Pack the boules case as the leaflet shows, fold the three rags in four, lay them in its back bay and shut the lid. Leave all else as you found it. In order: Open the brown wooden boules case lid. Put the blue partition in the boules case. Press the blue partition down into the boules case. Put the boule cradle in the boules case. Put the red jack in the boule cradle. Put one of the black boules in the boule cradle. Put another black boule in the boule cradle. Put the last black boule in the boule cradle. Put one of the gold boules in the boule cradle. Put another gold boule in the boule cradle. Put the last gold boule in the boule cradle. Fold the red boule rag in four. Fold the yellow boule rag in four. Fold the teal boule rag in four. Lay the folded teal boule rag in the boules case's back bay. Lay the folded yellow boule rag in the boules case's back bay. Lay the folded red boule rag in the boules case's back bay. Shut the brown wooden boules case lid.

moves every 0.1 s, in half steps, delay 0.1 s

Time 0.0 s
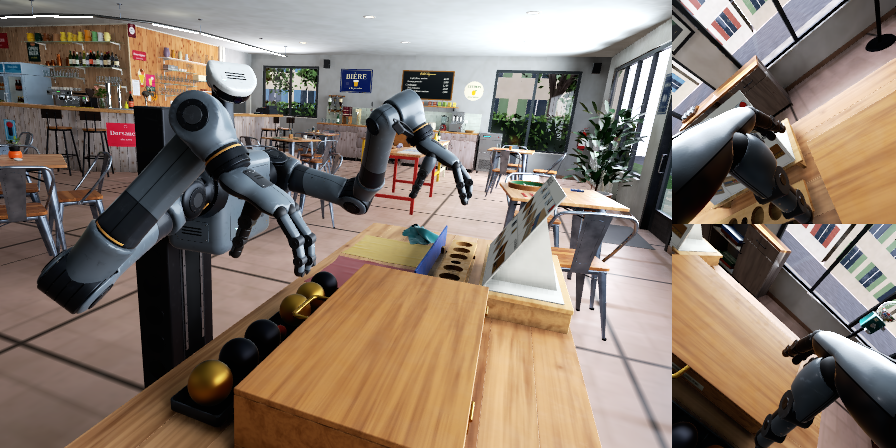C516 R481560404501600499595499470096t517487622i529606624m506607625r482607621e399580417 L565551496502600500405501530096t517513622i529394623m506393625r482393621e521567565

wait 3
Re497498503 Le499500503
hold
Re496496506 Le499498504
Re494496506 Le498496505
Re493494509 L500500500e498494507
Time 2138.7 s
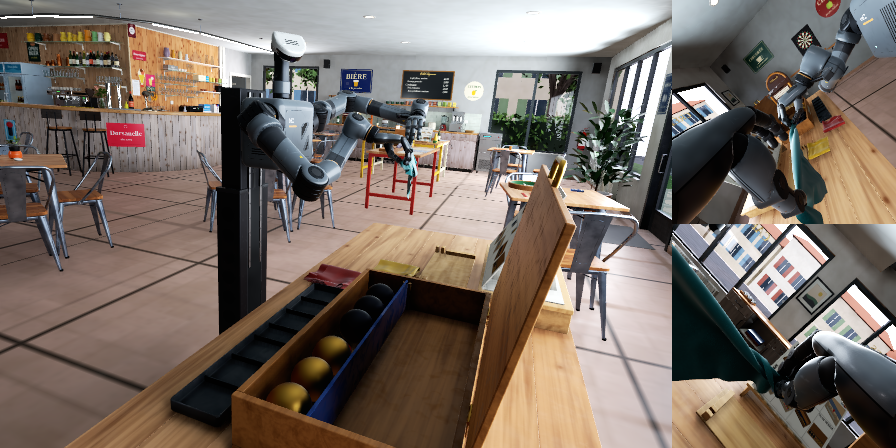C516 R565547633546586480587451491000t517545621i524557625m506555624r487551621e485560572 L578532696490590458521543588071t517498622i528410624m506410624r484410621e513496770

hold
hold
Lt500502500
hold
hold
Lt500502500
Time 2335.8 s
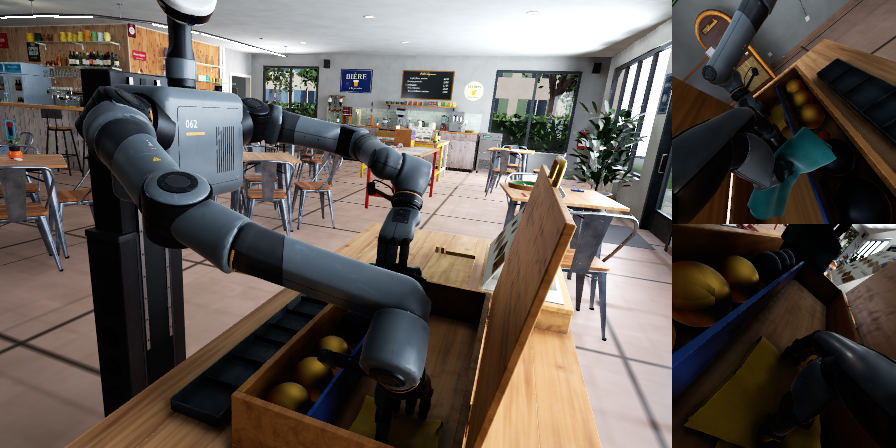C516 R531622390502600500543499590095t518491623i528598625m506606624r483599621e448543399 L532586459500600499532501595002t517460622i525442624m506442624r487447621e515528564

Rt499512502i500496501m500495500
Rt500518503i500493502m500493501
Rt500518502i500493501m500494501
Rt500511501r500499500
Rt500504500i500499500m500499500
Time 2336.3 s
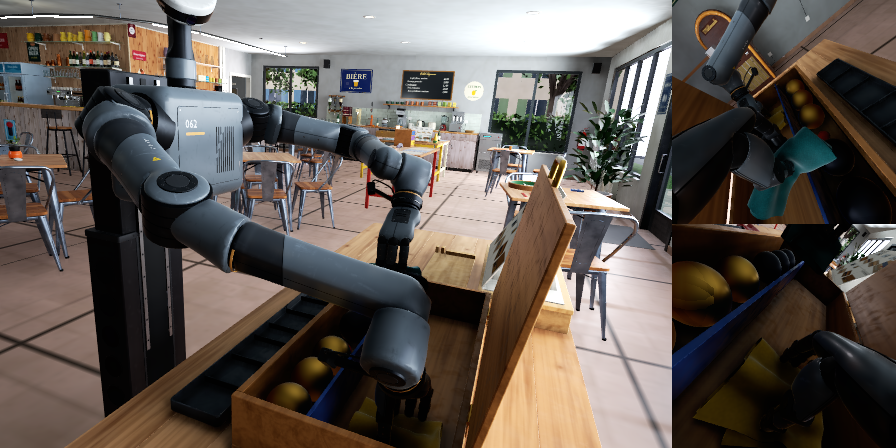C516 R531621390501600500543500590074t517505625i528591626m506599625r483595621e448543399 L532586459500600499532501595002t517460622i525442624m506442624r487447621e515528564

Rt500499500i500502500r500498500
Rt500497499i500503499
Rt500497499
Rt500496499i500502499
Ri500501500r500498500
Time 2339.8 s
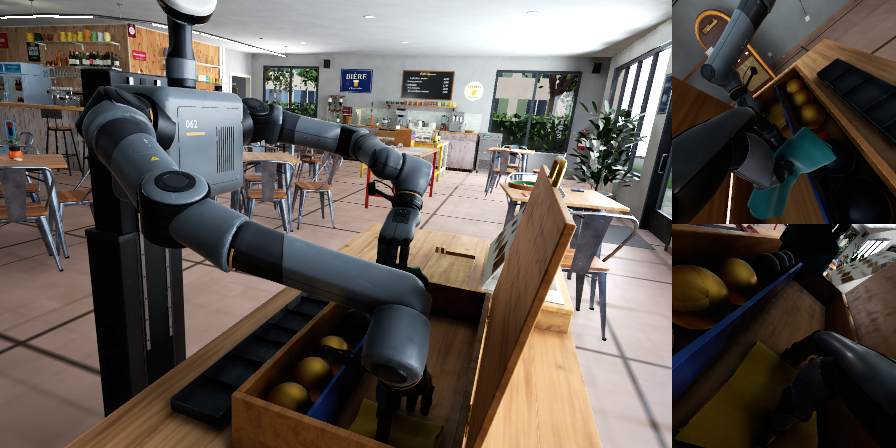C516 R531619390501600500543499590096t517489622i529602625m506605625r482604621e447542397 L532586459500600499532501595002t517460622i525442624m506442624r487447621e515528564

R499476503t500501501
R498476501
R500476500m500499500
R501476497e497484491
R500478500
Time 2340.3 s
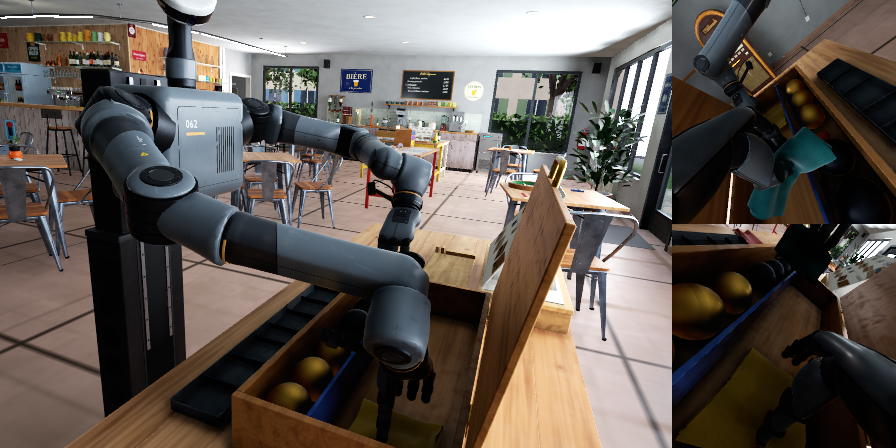C516 R531613390502600500543499590096t517490623i529603624m506604625r482604621e444539394 L532586459500600499532501595002t517460622i525442624m506442624r487447621e515528564

R497484499
R498490501
hold
R500498500
hold
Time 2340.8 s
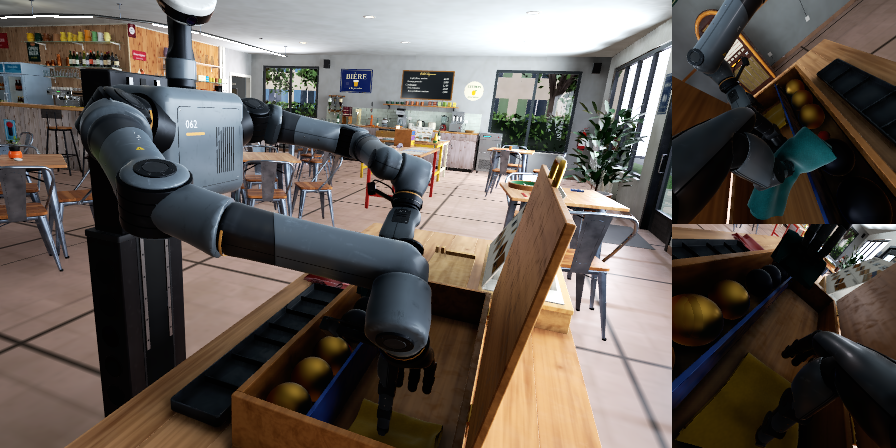C516 R531610390501600500543499590096t517490623i529603624m506603625r482604621e443538392 L532586459500600499532501595002t517460622i525442624m506442624r487447621e515528564

hold
R497494499t499502501i500498501r500497500 L505502492
R497488497t499507502i500495501m500498500r501493500 L514504480
R498484494t500505500i499494500m500495500r500496500 L524504466
R500480494t500505500i499494500m500493500r500495500 L532504454
R501478491m500490500r500495500 L538502446500502500500
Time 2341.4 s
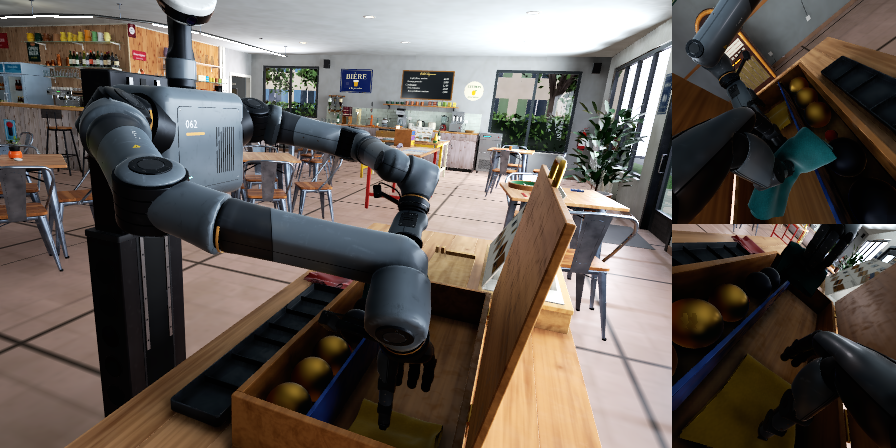C516 R531607389501600500543499590084t517497624i528596625m506599625r483598621e442537391 L537587452500600499532501595002t517460622i525442624m506442624r487447621e515529556

R500476489t500505500i499494500m500494500r501493500 L538502446
R500474489t500510500i499491500m500495500 L535504445
R501474491t500506500i499490500m500493500r501493500 L534510447497500499500
R500474494t500509500i499491500m500489500r501490500 L523524453
R499472492t500510500i500495500m500488500r501493500 L512540462
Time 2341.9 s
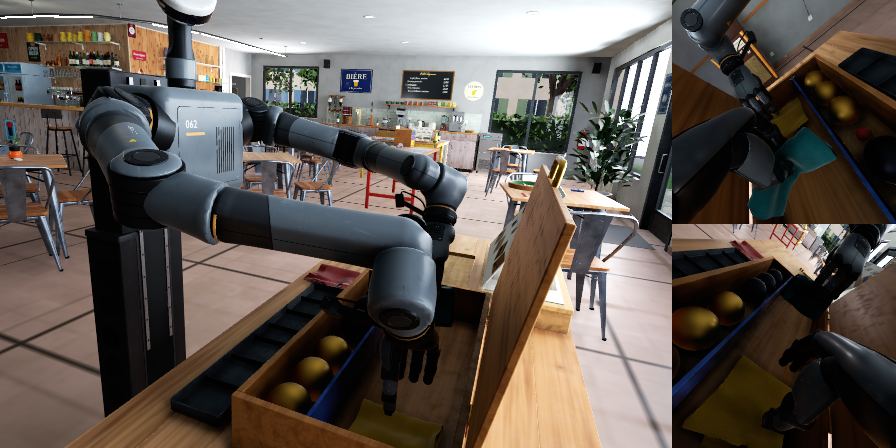C516 R531600387502600500543499590062t517506624i527584625m506586625r484586621e442534390 L546590438499600499533502594002t517460622i525442624m506442624r487447621e514531536

R499474492t500510500i500496500m500495500r500495500 L503554473
R498476494t500508500i500495500m500495500r500495500 L498562484e486520467
R499484496t500502500m500495500r500495500 L495566487499500498500
R499488496t500503500i500495500r500495500 L495566487
Rt500502499i500498499m500499499r500496500 L495556487
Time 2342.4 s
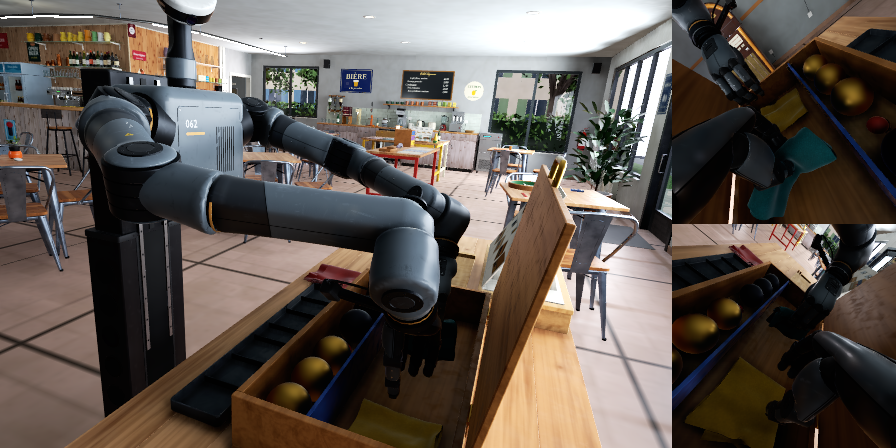C516 R531595385502600500543499590044t517516624i526577625m506576625r485578621e441532389 L545606433499600499533502594002t517460622i525442624m506442624r487447621e509537525

Rt500508499i500495499m500498499 L497542491
R500500500t500501500i500498500m500499500 L499526498
Rt500504500i500496500m500498500 L505510507
Rt500497500i500501500m500500501 L506504511
L507506514
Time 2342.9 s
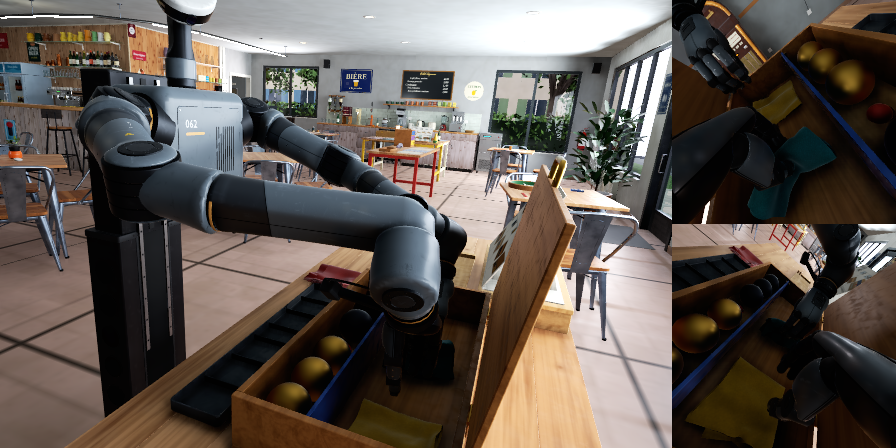C516 R531595385501600500543499590036t517521623i526573624m506574624r485575621e442532389 L546613433500600498533502594002t517460622i525442624m506442624r487447621e506540522

Rm500501500 L505508513
L505508513
L507508512
L507506514
L507506512
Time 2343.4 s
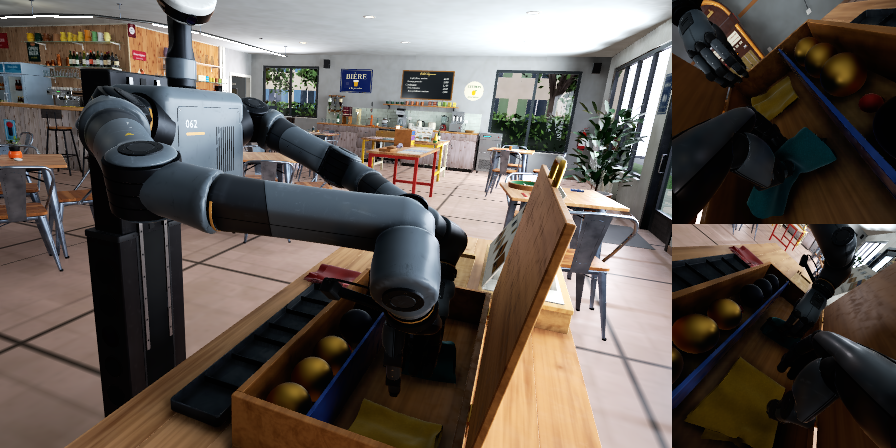C516 R531595385501600500543499590040t517518623i526575624m506575624r485575621e442532389 L547615436500600498533502594002t517460622i525442624m506442624r487447621e507541525

L506506511
L503506508
L502504506
hold
hold
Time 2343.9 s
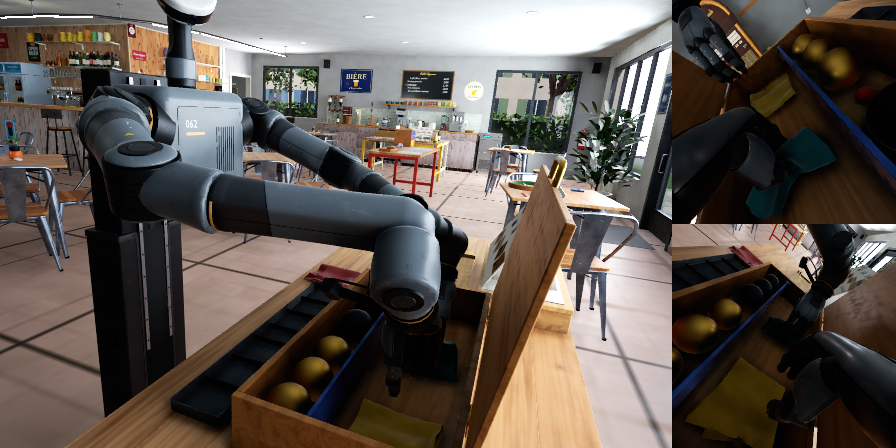C516 R531595385501600500543499590040t517518623i526575624m506575624r485575621e442532389 L548616438500600498533502594002t517460622i525442624m506442624r487447621e507542525

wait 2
L499502498
L497504497
L495506493
L497508491
L498508490
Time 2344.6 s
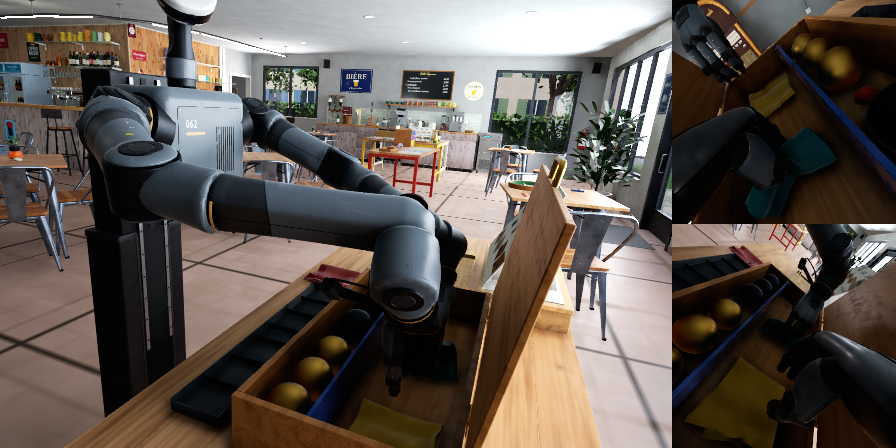C516 R531595385501600500543499590040t517518623i526575624m506575624r485575621e442532389 L548617437500600498533502594002t517460622i525442624m506442624r487447621e506542523

L497508492
L498510494
L497512497
L497512497
L499510496
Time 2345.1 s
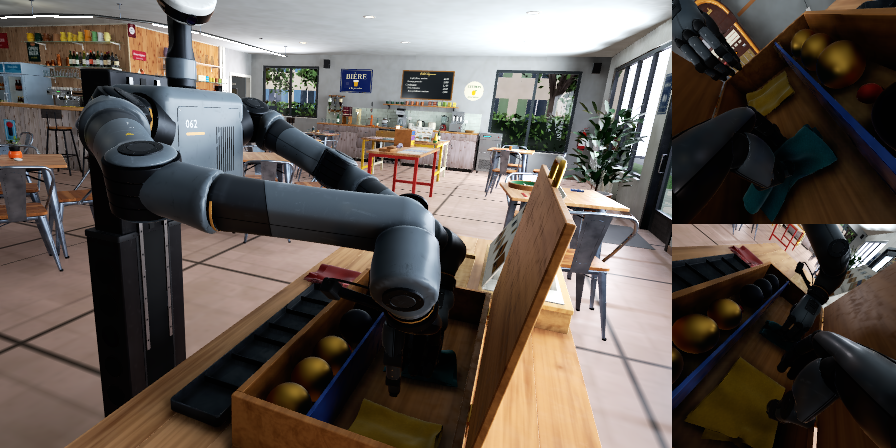C516 R531595385501600500543499590040t517518623i526575624m506575624r485575621e442532389 L547620435500600498533502594002t517460622i525442624m506442624r487447621e504543519

L499510496
L499512498
L499510498
hold
hold
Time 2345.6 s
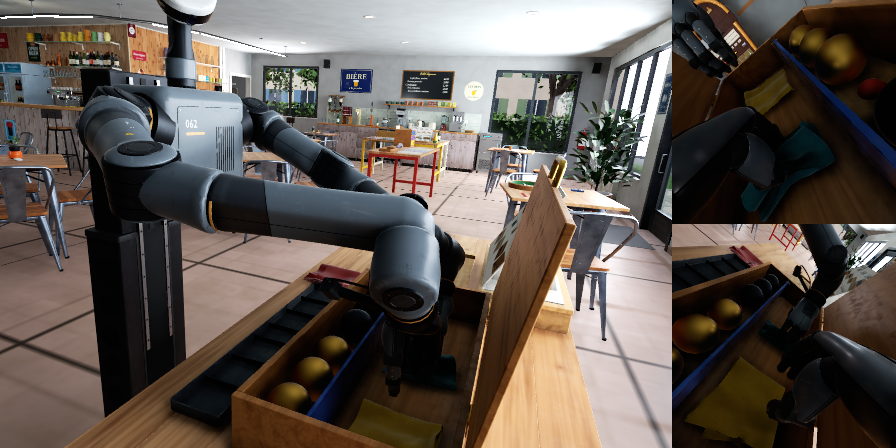C516 R531595385501600500543499590040t517518623i526575624m506575624r485575621e442532389 L547622434500600498533502594002t517460622i525442624m506442624r487447621e502543516

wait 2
L500504500
L500506500
Lt501494498i500505499m500502499r500498500
Lt500502500i500499500m500499500r499494500
Lt500507501i500496500m500496500r499492500
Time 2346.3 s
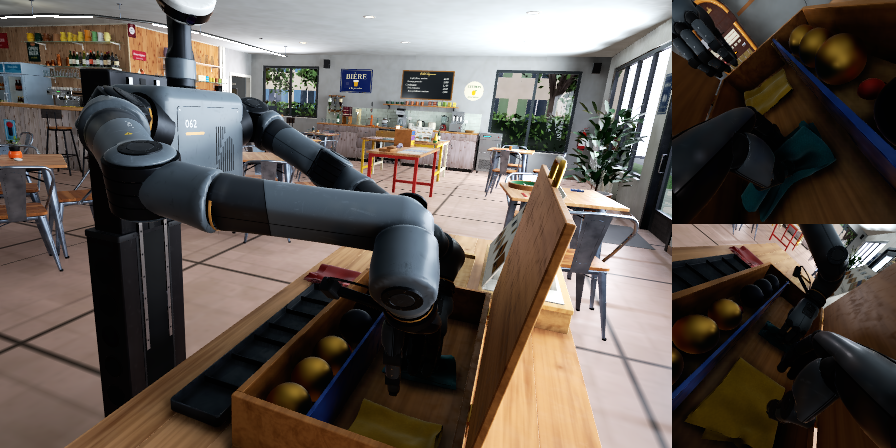C516 R531594385502600500543499590040t517518623i526575624m506575624r485575621e442532389 L547622434500600498533502594002t517461622i524442624m506442624r487446621e501543515

Lt500508502i500496501m500496501r499493500
Lt500508502i500496501m500496501
Lt500509501i501494501m500495501r500496500
Lt499510501i501493501m500494501r500496500
Li501493501m500494501
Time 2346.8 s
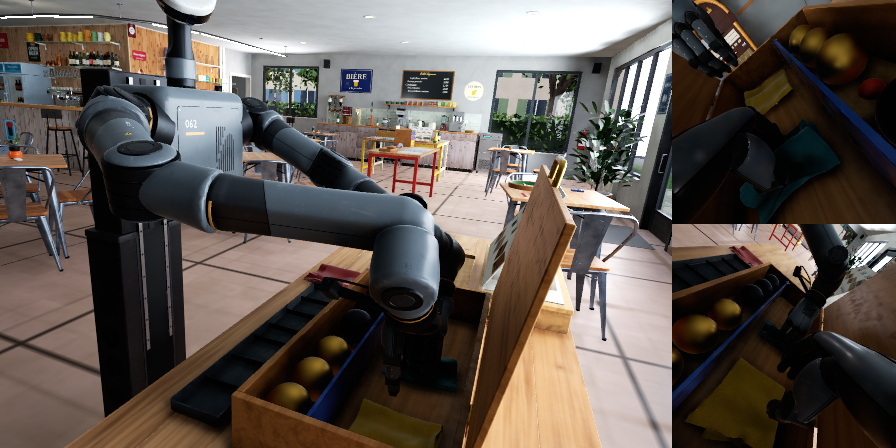C516 R531594385502600500543499590040t517518623i526575624m506575624r485575621e442532389 L547622434500600498533502594016t517469623i525437624m506437624r486437621e501543514

Lt499507500
Lt500507500i501494500m500495500r500498500
Lt500507500i501493500m500494500r500497500
Lt500506500i501492500m500493500r500496500
Lt500507500i501492500m500493500r500496500
